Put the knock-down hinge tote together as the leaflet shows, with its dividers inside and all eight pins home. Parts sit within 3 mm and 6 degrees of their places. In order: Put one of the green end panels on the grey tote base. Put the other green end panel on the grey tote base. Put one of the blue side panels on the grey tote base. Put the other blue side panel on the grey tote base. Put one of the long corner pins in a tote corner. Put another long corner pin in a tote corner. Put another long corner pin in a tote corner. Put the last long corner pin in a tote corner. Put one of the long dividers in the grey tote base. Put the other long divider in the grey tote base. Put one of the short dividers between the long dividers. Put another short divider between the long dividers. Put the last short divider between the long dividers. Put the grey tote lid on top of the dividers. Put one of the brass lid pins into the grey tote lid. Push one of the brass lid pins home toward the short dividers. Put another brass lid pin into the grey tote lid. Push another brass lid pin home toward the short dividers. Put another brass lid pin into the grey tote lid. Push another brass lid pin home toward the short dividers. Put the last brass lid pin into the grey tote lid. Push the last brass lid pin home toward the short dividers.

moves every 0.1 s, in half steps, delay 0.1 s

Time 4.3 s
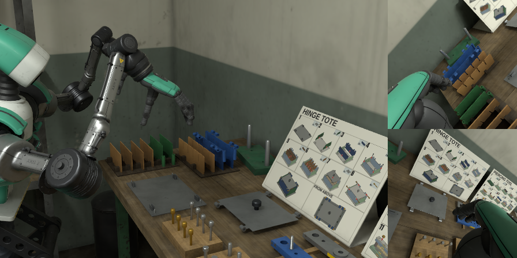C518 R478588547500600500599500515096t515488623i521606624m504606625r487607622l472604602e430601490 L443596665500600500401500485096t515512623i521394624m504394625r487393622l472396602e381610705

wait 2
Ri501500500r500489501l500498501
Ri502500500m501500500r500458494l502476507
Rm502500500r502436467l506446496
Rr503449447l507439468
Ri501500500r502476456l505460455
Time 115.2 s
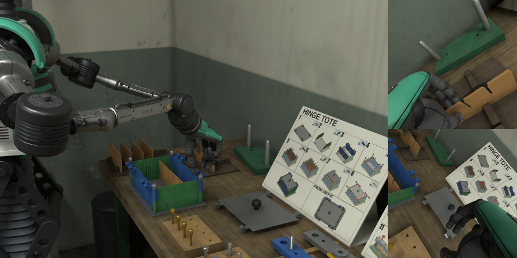C518 R500615533500600501565500576031t515524624i524570625m506570625r490540566l478539560e429560452 L502650666504600502409505459008t515464624i524442625m506441625r490460566l479461559e397580673

Lt500498501i500504500m500504500r500500501l500500501
Lt500496500i500505500m500505500
Lt500495500
Lt500494498i499503499m500502499r500500499l500500499
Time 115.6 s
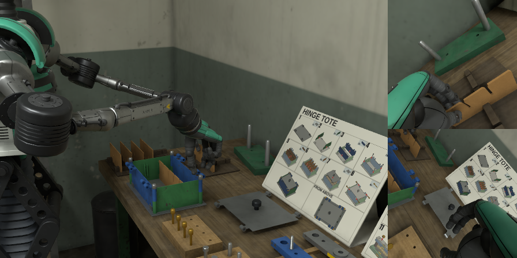C518 R500615533500600501565500576031t515524624i524570625m506570625r490540566l478539560e429560452 L502650666504600502409505459000t515462625i524446626m506446626r490460566l479461560e397580673

Lt501488495i498505497m500504496r500500497l501500497
L500502500500502500500t502482492i498507496m499507495
L500500500t502484493i498508496r500500497l501499497
L498484501t502484494i498509496m499508496r500500497l501500497
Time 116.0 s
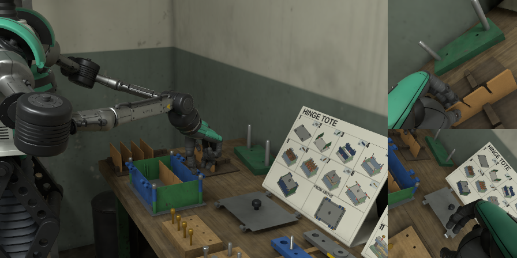C518 R500615533500600501565500576031t515524624i524570625m506570625r490540566l478539560e429560452 L502650666504600502409505460000t515460624i524447625m506447625r490460564l479461558e397580673

L498454501r500500497
L500424500i498509497r500500497l500500498
L499402498
L493400487r500499497l500500498
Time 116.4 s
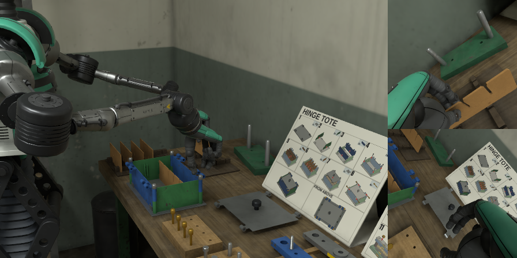C518 R500615533500600501565500576031t515524624i524570625m506570625r490540566l478539560e429560452 L502639666505600502409505459000t515460624i523447625m505447625r490460560l479460555e395577675

L481412468500502500500
L471440444500506500500r500499498l500499498e488480516
L458474420500508500500e488492509
L451496405500508500500r500499498l500499499e488504503
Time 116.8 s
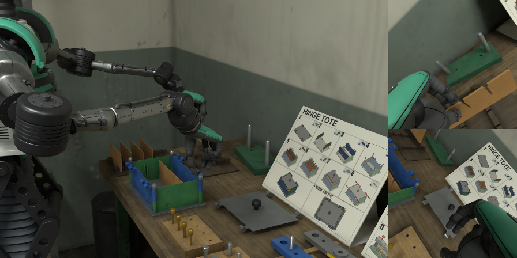C518 R500615533500600501565500576031t515524624i524570625m506570625r490540566l478539560e429560452 L497623657506600503408506462000t515460624i523447625m505447625r490459558l479460552e393572679

L448502402500510500500
L450502403500510500500r499499499l500499499
L450504403500510500500
L448504402500508500500
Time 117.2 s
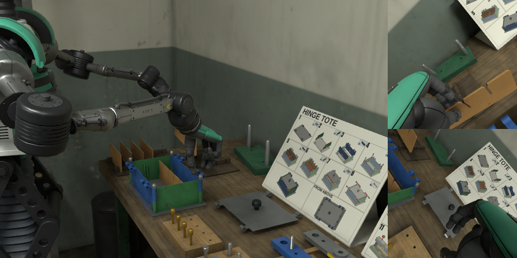C518 R500615533500600501565500576031t515524624i524570625m506570625r490540566l478539560e429560452 L487623637507600503405507468000t515460624i523447625m505447625r490458556l478459551e391574679

L448500402500508500500m500507497r500498499
L450500402500510500500e517520479
L450500402500510500500e523522476
L452502405500510500500e523528469
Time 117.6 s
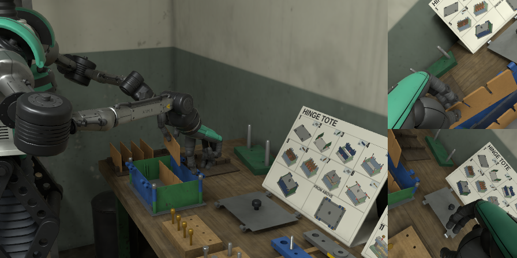C518 R500615533500600501565500576031t515524624i524570625m506570625r490540566l478539560e429560452 L476624616508600502404508475000t515460624i523447625m506447625r490457556l478458551e393579676

L454508411500508500500e522532465
L463512431500506500500
L476520457500504500500
L489520480
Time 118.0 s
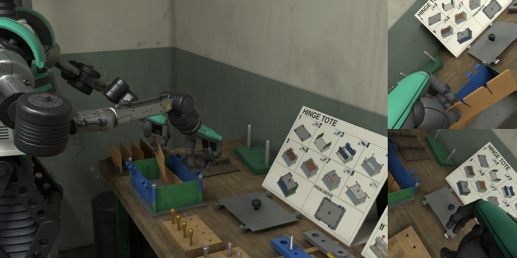C518 R500615533500600501565500576031t515524624i524570625m506570625r490540566l478539560e429560452 L467626599508600502402508480000t515460624i523447625m506447625r490457556l478458551e397585669

L497512495500502500500
hold
hold
hold
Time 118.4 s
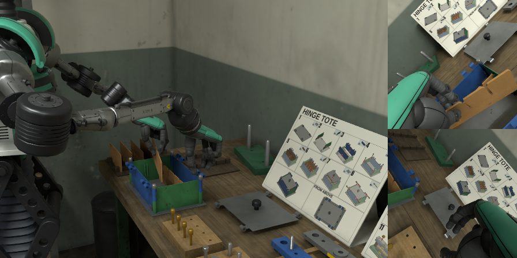C518 R500615533500600501565500576031t515524624i524570625m506570625r490540566l478539560e429560452 L466628597508600502402508481000t515460624i523447625m506447625r490457556l478458551e397586668

hold
L498510501499500502500
L498522501499498502500
L499520502498492501500
L500508500500484500500
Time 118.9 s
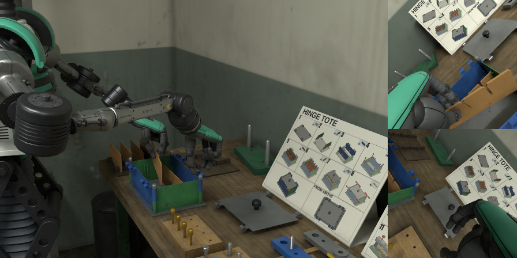C518 R500615533500600501565500576031t515524624i524570625m506570625r490540566l478539560e429560452 L466631597507600502402507480000t515460624i523447625m506447625r490457556l478458551e397587667

L500502500500476500500
L500500500500474500500
L500500500500480500500
L500502500500486500500
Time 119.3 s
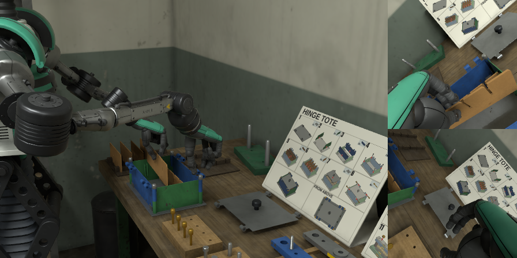C518 R500615533500600501565500576031t515524624i524570625m506570625r490540566l478539560e429560452 L466632597507600502407507464000t515460624i523447625m506447625r490457556l478458551e398590664

L499508502500492500500
L498514501
L500516500e502500499
L500514500e502498499
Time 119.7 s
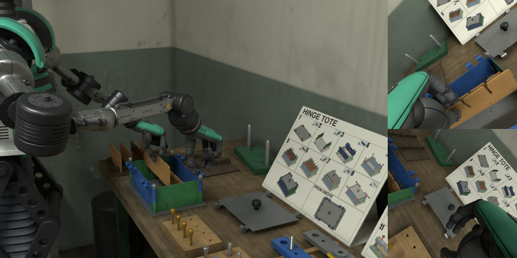C518 R500615533500600501565500576031t515524624i524570625m506570625r490540566l478539560e429560452 L466634598507600502409507459000t515460624i523447625m506447625r490457556l478458551e398592662

L500508500
hold
hold
hold
Lt501485494i498510496
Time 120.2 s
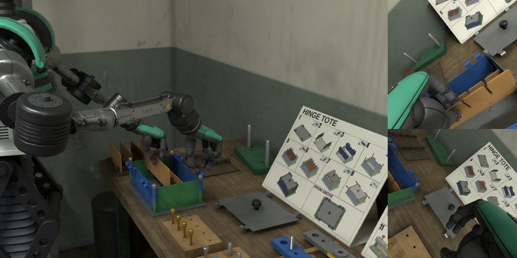C518 R500615533500600501565500576031t515524624i524570625m506570625r490540566l478539560e429560452 L466636598507600502409507460000t515460624i523447625m506447625r490457556l478458551e398591662

hold
hold
hold
hold
L498518501
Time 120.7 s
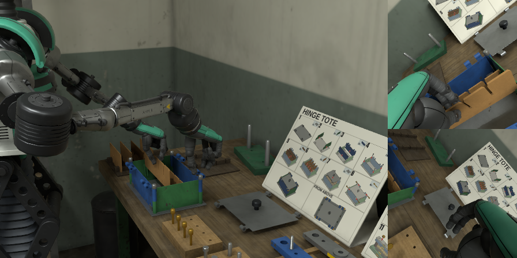C518 R500615533500600501565500576031t515524624i524570625m506570625r490540566l478539560e429560452 L466636598507600502409507460000t515460624i524448625m506447625r490457556l478458551e398591662

L498538501
L498548501
L501546502501500502500
L501542502
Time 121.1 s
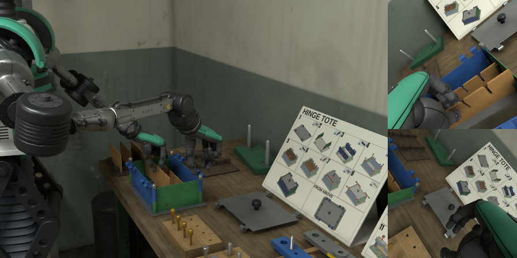C518 R500615533500600501565500576031t515524624i524570625m506570625r490540566l478539560e429560452 L466643598506600502409507460000t515460624i524447625m506447625r490457556l478458551e396593661

L500536500t501488496i498507497m500505498
L498524501t500496499i499502499m500502499
L498510501t500501500i500499500m500499500
Lt500501500i500499500
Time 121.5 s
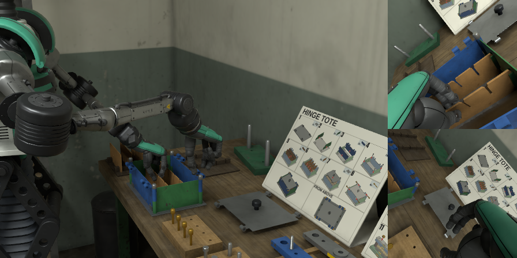C518 R500615533500600501565500576031t515524624i524570625m506570625r490540566l478539560e429560452 L466650598506600503409506459000t515461624i524447625m506447625r490457556l478458551e395595660

Lt500502500i500498500m500498500
Lt500502500i500498500m500498500
Lt500506500i500493500m500494500r500501501l500501501
Lt500510500i500489500m500489500r500501502l500500503
Lt500508500r500502506l500501503
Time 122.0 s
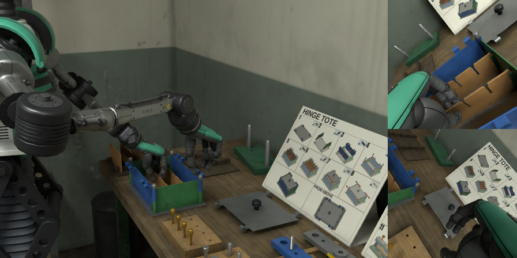C518 R500615533500600501565500576031t515524624i524570625m506570625r490540566l478539560e429560452 L466650598506600503409506459006t515464624i524443626m506443625r490457556l478459551e395595660

Lr500501504l501503504
Lr500502506l501502505
L500496500r500501505l500500503e507494502
L500472500l500499503
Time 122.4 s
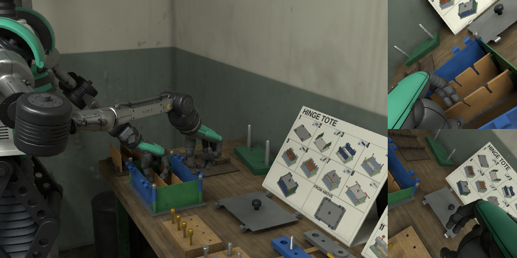C518 R500615533500600501565500576031t515524624i524570625m506570625r490540566l478539560e429560452 L466650598506600503409506459023t515472624i524434626m506434625r490459561l478461556e395595660

L500446500r500500502l501500502
L501428502r500500501l501500501
L501422502l501500501
L500434500
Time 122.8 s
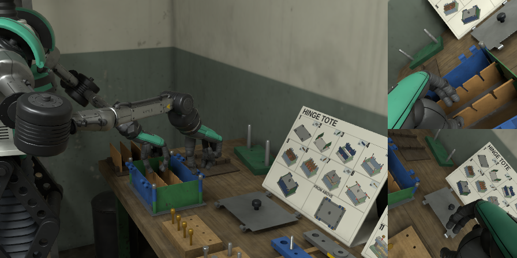C518 R500615533500600501565500576031t515524624i524570625m506570625r490540566l478539560e429560452 L466640598506600502409506459024t515472624i524434626m506434625r490460566l479461559e397593661

L500456500e515486502
L500478500
hold
hold
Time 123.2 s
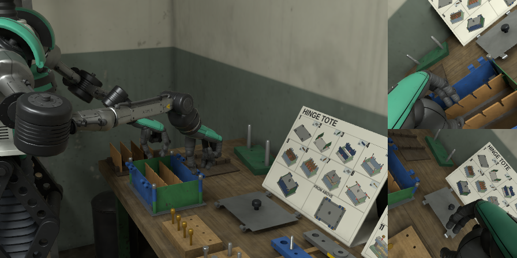C518 R500615533500600501565500576031t515524624i524570625m506570625r490540566l478539560e429560452 L466630598506600503409506459024t515472624i524434626m506434625r490460566l479461560e399590662

hold
B499497504
B497490519
B494481537
B492474550
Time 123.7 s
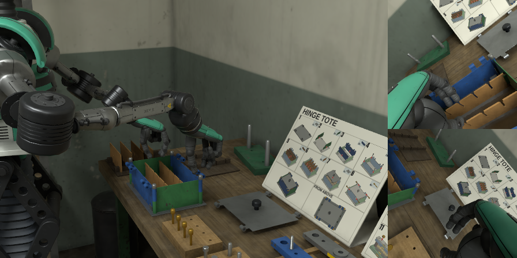C518 R501615535500600500564500577031t515524624i524570625m506570625r490540566l478539560e431560451 L465630599506600502410506457024t515472624i524434626m506434625r490460566l479461560e397590661

B492471555
B493473550
B494480537
B497491519
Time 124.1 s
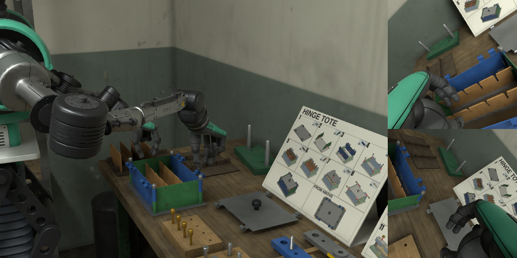C518 R503615541500600501551499586031t515524624i524570625m506570625r490540566l478539560e447560449 L458630599505600504417507444024t515472624i524434626m506434625r490460566l479461560e382590652

hold
hold
hold
hold
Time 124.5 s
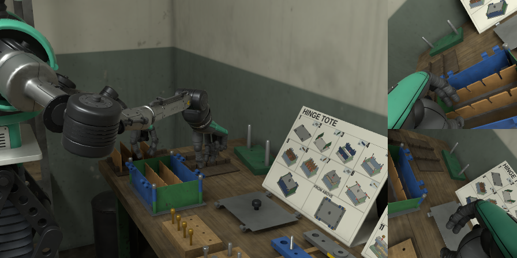C518 R504615545500600501548500588031t515524624i524570625m506570625r490540566l478539560e451560450 L457630601505600504419506442024t515472624i524434626m506434625r490460566l479461560e379590649

hold
hold
hold
hold
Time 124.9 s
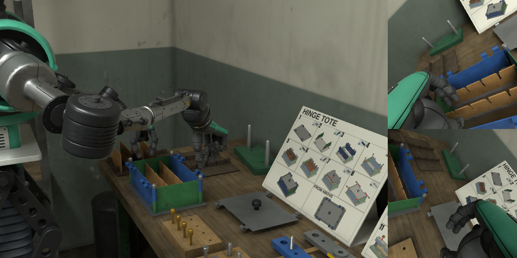C518 R504615543500600501548499587031t515524624i524570625m506570625r490540566l478539560e451560449 L457630599505600504419506442024t515472624i524434626m506434625r490460566l479461560e379590649

hold
R502498477500504500500 L487500522500502500500t500501500i500499500m500499500
R506500451500510500500 L472500544500504500500
R506500428500516500500 L462500568500506500500
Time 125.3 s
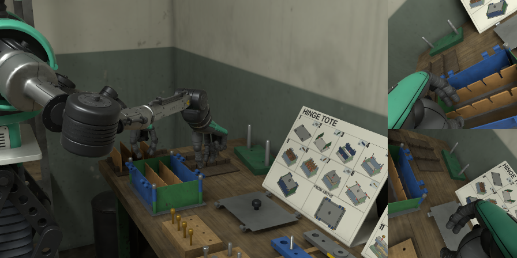C518 R504615542500600501549500587031t515524624i524570625m506570625r490540566l478539560e450559448 L456630602505600504419506442024t515473624i524434626m506434625r490460566l479461560e377590651

R506498420500518500500 L455500582500508500500
R508496419500518500500 L455502590500508500500e414438558
R509498430500516500500 L458502594498508501500
R509500446500512500500 L463500594499508502500
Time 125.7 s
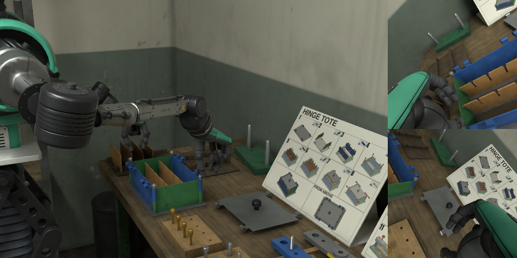C518 R506615526500600501560499580031t515524624i524570625m506570625r490540566l478539560e442552440 L447630618505600504416506446026t515473624i524433626m506433625r490460566l479461560e360580662

R507500463498508501500 L465500594501508502500
R503500481 L462500591500508500500
L452500587500508500500
L440504580500508500500
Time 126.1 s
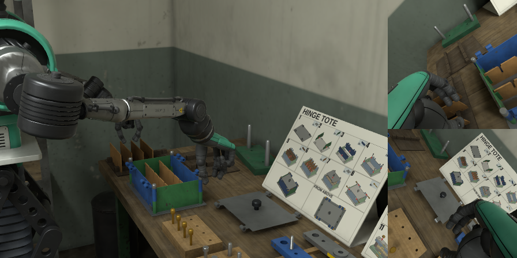C518 R507615517500600500565500576031t515524624i524570625m506570625r490540566l478539560e438548437 L439631638505600503413505452026t515473624i524433626m506433625r490460566l479461560e343565669

L436510572500508500500
L445528560500508500500
L458544546501506502500
L477544529499504502500
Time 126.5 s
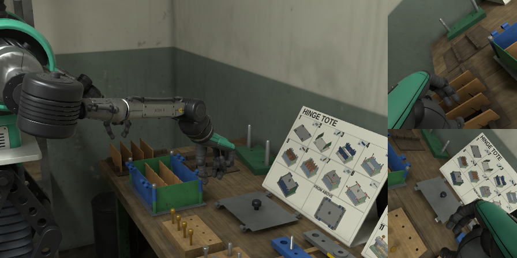C518 R507615517500600500565500576031t515524624i524570625m506570625r490540566l478539560e438548437 L427634653505600503410506457026t515473624i524433626m506433625r490460566l479461560e330549668

L489534515
L498520507
hold
hold
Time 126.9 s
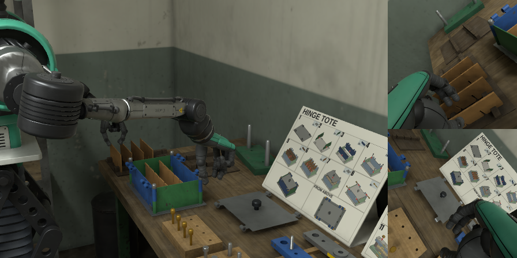C518 R507615518500600500565500576031t515524624i524570625m506570625r490540566l478539560e438548437 L423641658504600502409504459026t515473624i524433626m506433625r490460566l479461560e329549668

hold
L499518498
L499538498501500498500
L499542498
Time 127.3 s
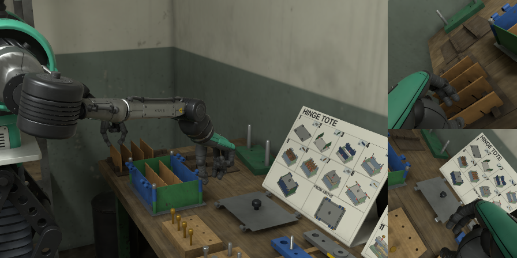C518 R507615517500600500565500576031t515524624i524570625m506570625r490540566l478539560e438548437 L423643658504600502409504459026t515473624i524433626m506433625r490460566l479461560e329550668

L500534500500500500500t500497500i500503500m500503500
L500520500t500495500i500506500m500505500
L500508500t500495500m500505500
Lt500495500i500506500m500505500
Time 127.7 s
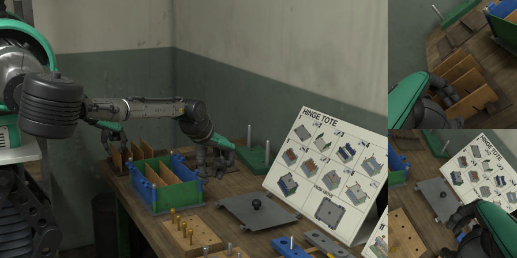C518 R507615518500600500565500576031t515524624i524570625m506570625r490540566l478539560e438548437 L423650657504600502409505459021t515471624i524435626m506435625r490460566l479461560e331555668

Lt500496500i500505500m500505500
Lt500496500i500506500m500505500
Lt500496500i500506500m500505500
Lt500495500i500506500m500505500
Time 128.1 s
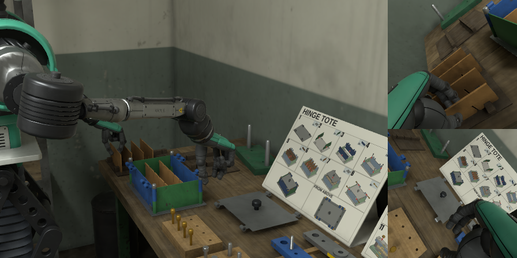C518 R507615518500600500565500576031t515524624i524570625m506570625r490540566l478539560e438548437 L423650657504600502409505459009t515466624i524442626m506442626r490460566l479461560e331555668

Lt500495500i500506500m500505500
Lt500495500i500503500m500505500
Lt500497499i499504499m500501499
Lt501490496i498507497m500504497r500500498l500500498
